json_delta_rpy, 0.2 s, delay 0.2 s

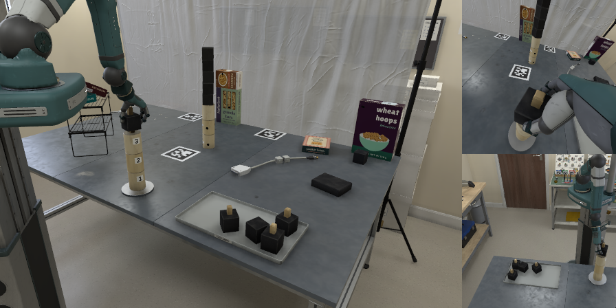R 237 430 323, -32 27 -91, 86 49 -16, 57, tips 15 11 125, 21 82 126, 4 84 125. Base. Camera 394 -917 730, 17 90 -39, 98 -18 1

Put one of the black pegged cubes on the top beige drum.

{"arm": {"position": {"x": -0.1, "y": 0.2, "z": -4.4}, "grip": 0.45}}
